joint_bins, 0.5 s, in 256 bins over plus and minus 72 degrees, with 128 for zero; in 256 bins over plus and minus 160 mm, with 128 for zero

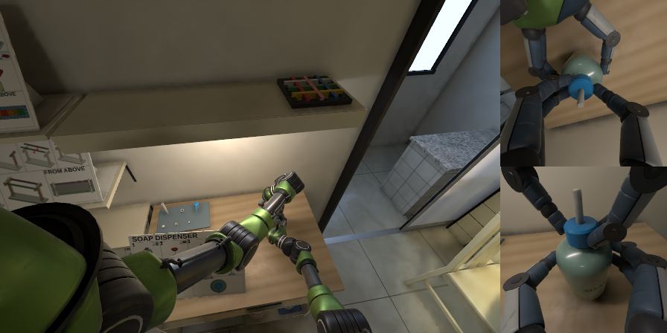R joints -24 21 38 102 -45 -19, 641 127 90, 84 46 -30, 48 -88 1, 69, tips 0 -43 145, 12 43 146, -12 44 146. L joints -16 36 50 -37 -100 -72, 645 132 137, 0 -1 -100, -8 100 -1, 28, tips 0 21 144, 12 -24 146, -12 -25 146. Torso joints 761. Base. Camera 111 30 970, 66 26 -71, 36 -93 0

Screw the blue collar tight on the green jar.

128 128 128 128 128 128 111 128 128 128 128 128 128 128 128 128 129 109 158 134 171 54 24 128 124 126 128 131 127 128 131 126 128 128 128 128
